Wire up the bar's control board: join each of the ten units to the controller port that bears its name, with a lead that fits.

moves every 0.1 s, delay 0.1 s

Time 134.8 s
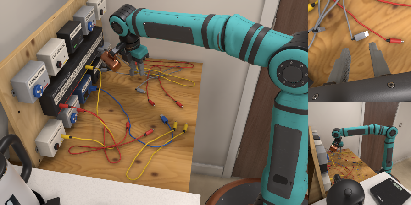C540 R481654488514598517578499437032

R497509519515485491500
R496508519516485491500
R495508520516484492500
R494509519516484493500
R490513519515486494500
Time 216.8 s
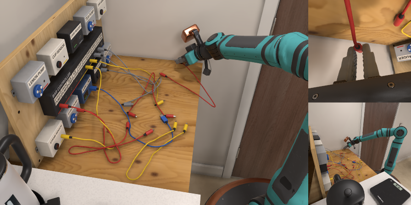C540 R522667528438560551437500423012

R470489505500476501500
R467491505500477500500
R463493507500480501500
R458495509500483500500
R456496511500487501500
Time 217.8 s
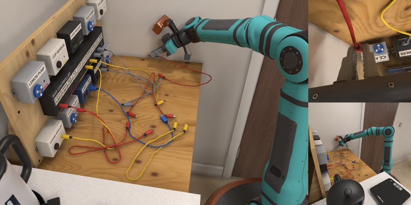C540 R492663535422560519477500403012

R454504509
R454505509
R454506508
R455506508
R456505508
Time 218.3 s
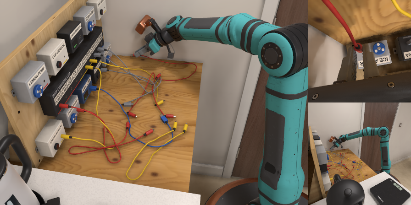C540 R474665540422561515481500402012

R459504508
R463503506
R469501505
R476500504
R482498503
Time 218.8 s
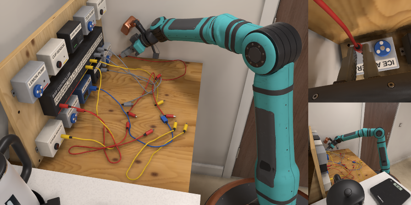C540 R458668543422561515481500402012

R489498502
R495498501500500501500
hold
hold
hold
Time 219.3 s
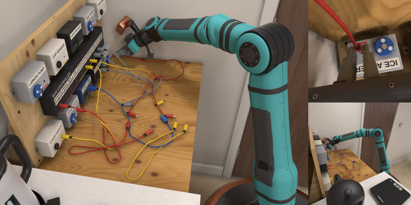C540 R453668544422560515481500402012

hold
hold
hold
hold
hold
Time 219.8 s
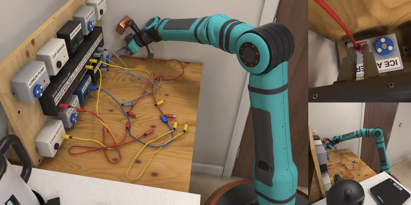C540 R453668544421560515481500402012

hold
hold
hold
hold
hold
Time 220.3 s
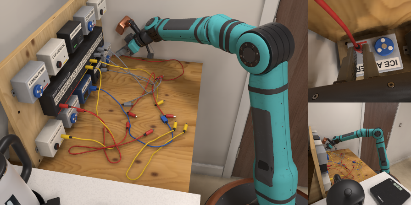C540 R453668544421560515481500402012

hold
R500498499
hold
R498498500
R497497500
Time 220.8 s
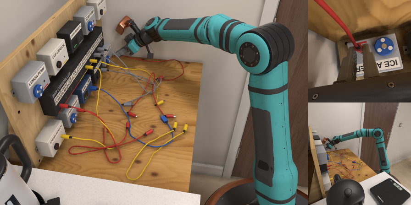C540 R453668544421560515481500402012

R496497500
R497497500
R497497500
hold
hold
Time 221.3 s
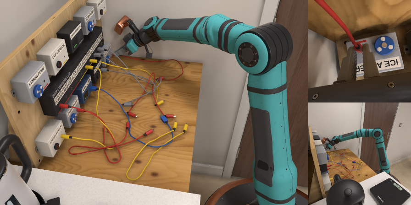C540 R451667544421560515481500402012

hold
hold
R500498500
hold
R499498500
R498498500
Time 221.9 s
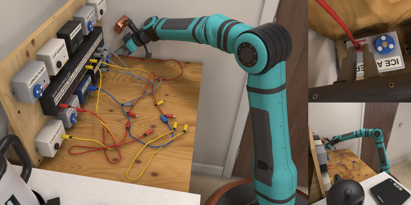C540 R451667544421560515481500402012

R497498500
R497498500
hold
R498498499
hold
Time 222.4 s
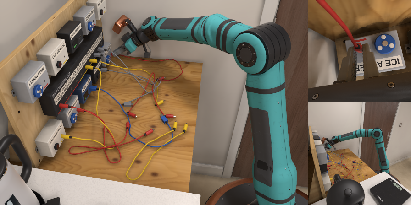C540 R450667544422560515481500402012

R498498499
hold
hold
R499498500
hold
R497498500
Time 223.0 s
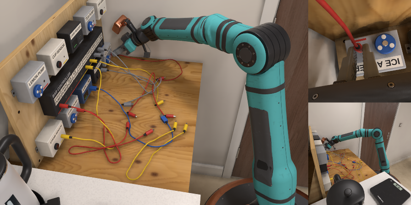C540 R449667544422560515481500402012

R496499500
R495499500
R495499500501500501500
R494499501
R494499501
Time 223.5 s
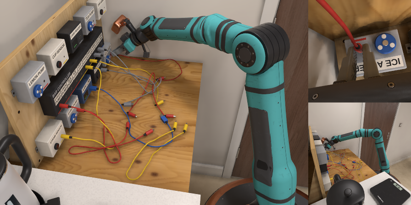C540 R449667545422561515481500402012

hold
R496498500
hold
hold
hold
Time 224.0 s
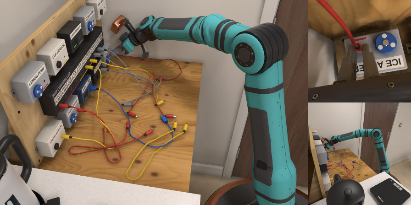C540 R448667545422561515481500402012

R498499500
R499499499
R501499499
R502499499
R503499499
R503499498
hold
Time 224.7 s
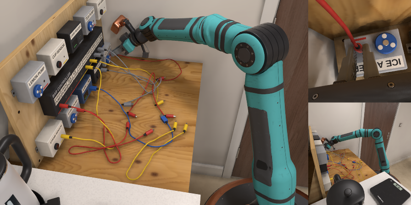C540 R448667545421560516481500402012

R503499498
hold
hold
R503499498499499499514
R503499498499499499508
hold
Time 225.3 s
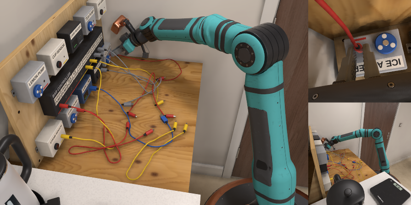C540 R448667545421560516481500402020

R502498500500500500500
R502497500
R504495499
R507492498
R510489497
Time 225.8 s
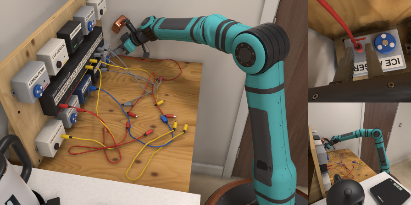C540 R449667544421560515481500402020

R512486497
R512485497
R511486497
R509489498
R506492498
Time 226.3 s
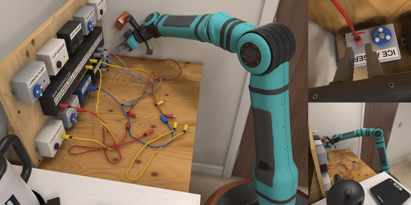C540 R453662544421560515481500402020

R504495499
hold
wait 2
R506494497
R511490494
R519482490500500499500
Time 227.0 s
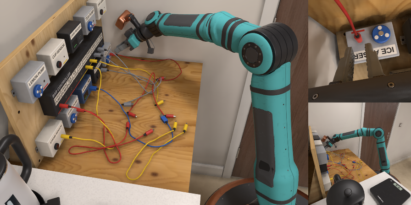C540 R454661543421560515481500402020

R525476486500500498500
R532469482500500497500
R537464479499500497500
R541461475499502497500
R541463471499505497500
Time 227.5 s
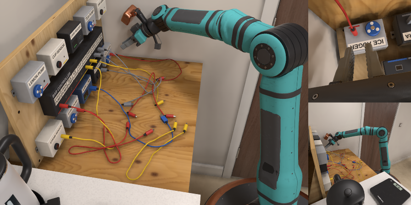C540 R463653538423562515481500402020

R537471467499511497500
R530478464499516497500
R523487463499519498500
R518492464500521498500
R515496465500522498500
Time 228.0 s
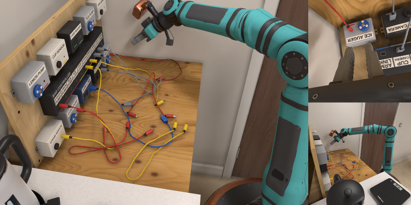C540 R476642526428565525467500405020

R514497466500523498500
R513497467500522499500
R512497469500521499500
R512497471500519500500
R511497472499518499500
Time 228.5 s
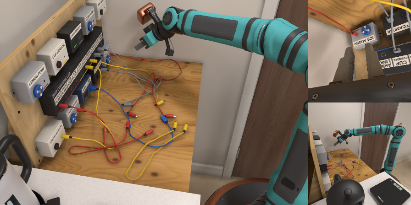C540 R481642514439566544442500419020

R512497473499517499500
R512497473499517499500
R512497473499518500500
R511498472499518500500
R512498471499519500500
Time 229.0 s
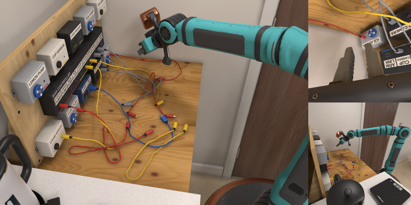C540 R485641503452567556425500434020

R512498469499520499500
R514498467499521499500
R515497466499522499500
R515497465499523500500
R515497465499523500500
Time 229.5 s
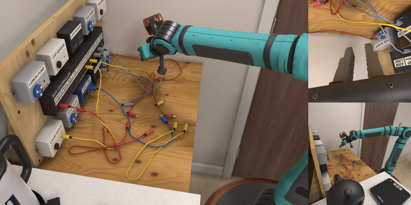C540 R489641491468569565410500456020

R515497464499523500500
R515498463499523500500
R512501463499523500500
R509504463499523500500
R505507463500523499500
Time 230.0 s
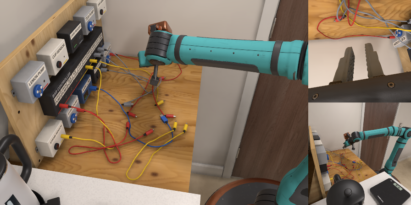C540 R495640478489569571401499485020

R501510463501523499500
R499512463503522499500
R498513462503522499500
R497514462503522499500
R496514461503523499500
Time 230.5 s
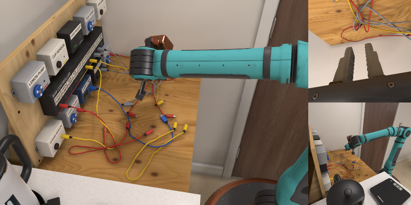C540 R495644464510567573401499514020

R496515461502523499500
R496515460502523499500
R496515460502523498500
R496514460502523498500
R496515460502523498500
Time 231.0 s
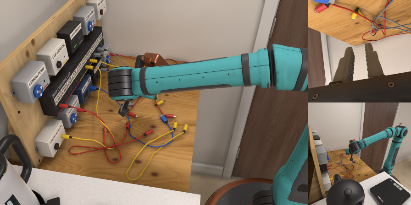C540 R493650449532564570410498543020

R497515459502523498500
R497517459502523498500
R497520460501522497500
R497528465501519497500
R497536472500516498500
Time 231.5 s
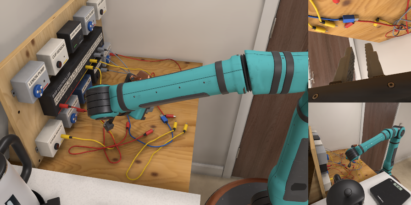C540 R492656434553560560426498567020

R498539482
R499538490499506499500
R500532496
R501524498
R502515499
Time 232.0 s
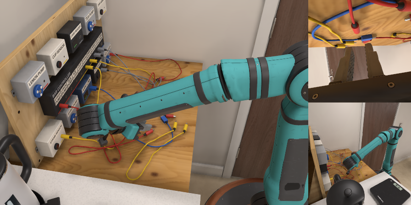C540 R490669427562559552436499577020

hold
hold
hold
hold
R501500501500501500500
R502501502
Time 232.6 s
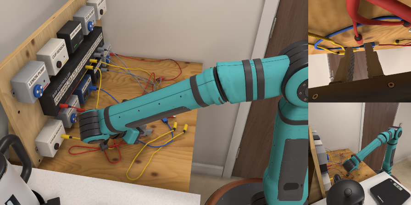C540 R491673427562559552436499577020

R503504504499502501500
R504506505499502501500
R504508504499502501500
R503508503
R502507501
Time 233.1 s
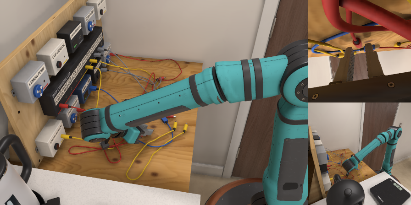C540 R491675428563560550438500579020

R502506500
hold
hold
hold
R501499499500500500480
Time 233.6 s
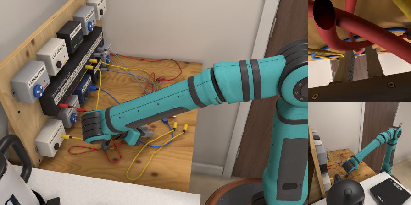C540 R492678429563560550438500579020

hold
hold
hold
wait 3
R501498500
R501493500
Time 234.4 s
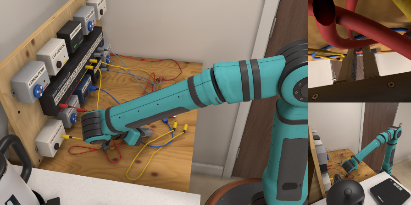C540 R492678428563560550438500579012

R501486500
R501476500
R501467500
R499457501500497500500
R497452502500493500500
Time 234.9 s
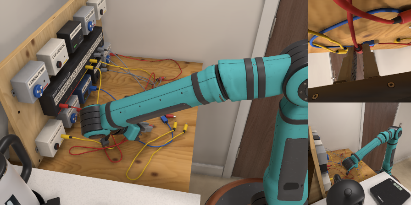C540 R492671429563560549438500579012

R494455503500488500500
R491461505501483500500
R488471506501480500500
R486476506501477500500
R486479506500477500500
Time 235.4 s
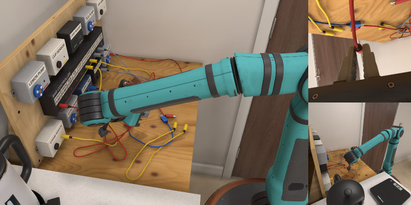C540 R488656430553560560425500566012

R486480505500476500500
R485480506500476501500
R485480505501476501500
R485480505501476501500
R485481504501477501500
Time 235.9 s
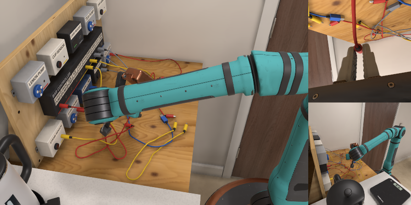C540 R483649433532560573408500540012

R485482504500477501500
R485483504500477501500
R484486503500476500500
R484488503500476500500
R484492502500476500500
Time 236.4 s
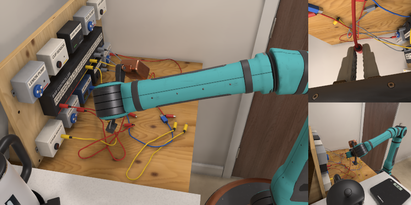C540 R476643434509560580401500511012

R485494501500477501500
R485496501500477501500
R484496500500477501500
R484496500500476501500
R484496499500476501500
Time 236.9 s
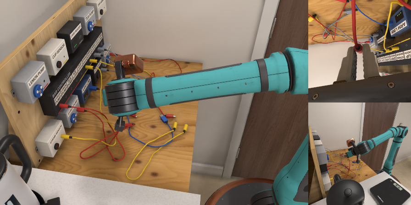C540 R470641435484560579402500481012

R484496499500476501500
R484496499500476501500
R484497499500477501500
R485497499500477501500
R485497498500477501500
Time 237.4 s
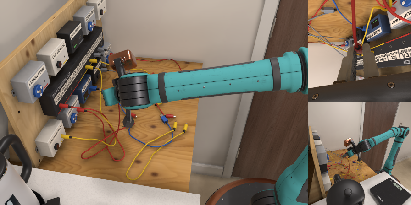C540 R463640435461560570413500451012

R486497498500476500500
R485497497499476500500
R485497497499476500500
R485496497499477501500
R486496498500477501500
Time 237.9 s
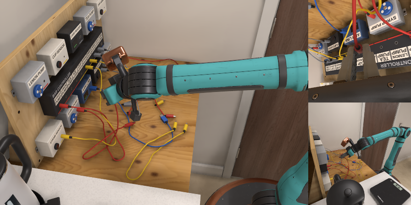C540 R457639434442561554432500427012

R485497498500478501500
R485498499500479501500
R483500499500481501500
R481502499500482501500
R480504499500483501500
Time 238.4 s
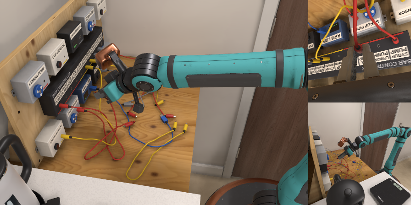C540 R451639434429560536455499411012

R478505499500483501500
R476507500500484501500
R473506501500485501500
R471506502500488501500
R471504504500491500500
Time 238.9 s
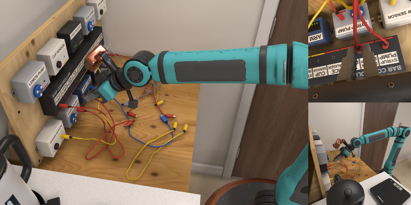C540 R441642434422560520474499403012

R475502503
R481500503
R488498502
hold
hold
